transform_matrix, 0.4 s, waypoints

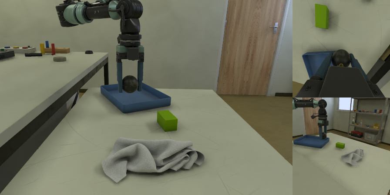R 484 65 816, 1 0 -100, 32 -95 0, 54. Camera 1189 103 1019, -95 2 -32, 1 100 2
matrix: 0.946 0.323 0.009 0.484 0.323 -0.946 -0.001 0.065 0.009 0.004 -1.000 0.816; gripper: 0.054

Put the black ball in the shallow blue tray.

matrix: 0.896 0.444 0.001 0.394 0.444 -0.896 0.002 0.083 0.002 -0.001 -1.000 0.799; gripper: 0.044
